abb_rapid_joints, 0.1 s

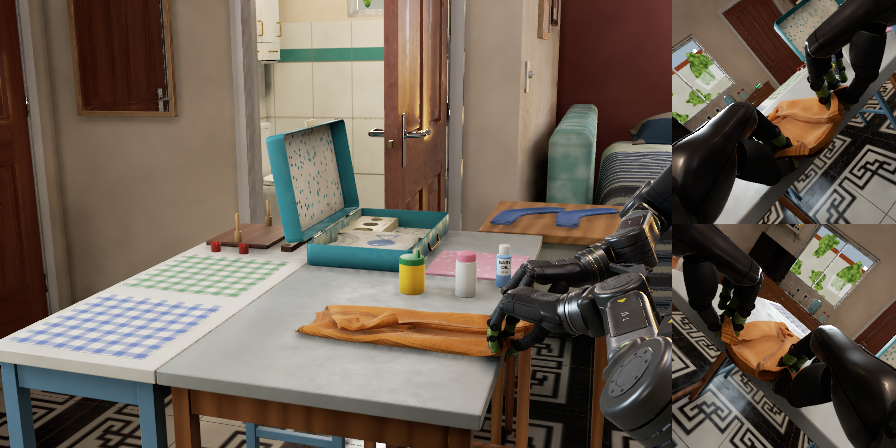R joints 35 48 -82 136 -31 -63 78, 364 -63 25, 49 22 -84, 77 34 54, 3, tips 15 38 124, 21 55 125, 4 57 125, -12 51 122, -28 53 109. L joints 37 45 -84 134 -29 -62 77, 368 41 23, 48 -24 -84, -76 37 -54, 1, tips 16 -34 125, 21 -51 126, 4 -49 126, -13 -47 122, -27 -48 110. Torso joints 248. Base. Camera 229 1159 460, 34 -91 -22, -94 -35 -2
T_ROB_R: MoveAbsJ [34.7,48.4,-82.3,136.1,-30.8,-62.8,78.2], vmax, fine, tool0;
T_ROB_R: g_MoveTo 3.2;
T_ROB_R: Set_thumb [15.1,37.9,124.4];
T_ROB_R: Set_index [20.7,55.2,125.4];
T_ROB_R: Set_middle [4.4,56.9,125.1];
T_ROB_R: Set_ring [-12.1,50.7,121.6];
T_ROB_R: Set_little [-27.8,53.0,109.2];
T_ROB_L: MoveAbsJ [37.0,45.0,-83.6,134.0,-29.1,-62.3,76.6], vmax, fine, tool0;
T_ROB_L: g_MoveTo 0.9;
T_ROB_L: Set_thumb [15.8,-34.1,125.1];
T_ROB_L: Set_index [21.0,-51.0,125.8];
T_ROB_L: Set_middle [3.9,-49.2,126.0];
T_ROB_L: Set_ring [-12.8,-46.5,121.7];
T_ROB_L: Set_little [-27.3,-48.5,109.5];
Set_torso [247.7];
Set_base [0.0,0.0,0.0];

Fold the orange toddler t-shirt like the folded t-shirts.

T_ROB_R: MoveAbsJ [34.3,48.6,-82.4,138.0,-30.5,-64.1,77.2], vmax, fine, tool0;
T_ROB_R: g_MoveTo 0.0;
T_ROB_R: Set_thumb [15.1,43.8,123.1];
T_ROB_R: Set_index [20.6,51.8,124.3];
T_ROB_R: Set_middle [4.4,55.9,124.7];
T_ROB_R: Set_ring [-12.1,50.9,121.5];
T_ROB_R: Set_little [-27.7,52.5,109.2];
T_ROB_L: MoveAbsJ [36.5,45.4,-83.8,136.2,-28.9,-63.9,75.6], vmax, fine, tool0;
T_ROB_L: g_MoveTo 0.0;
T_ROB_L: Set_thumb [15.9,-48.7,120.4];
T_ROB_L: Set_index [20.3,-42.9,122.7];
T_ROB_L: Set_middle [4.4,-43.6,123.1];
T_ROB_L: Set_ring [-12.8,-47.2,121.6];
T_ROB_L: Set_little [-27.2,-48.4,109.5];
Set_base [-0.2,0.0,0.0];
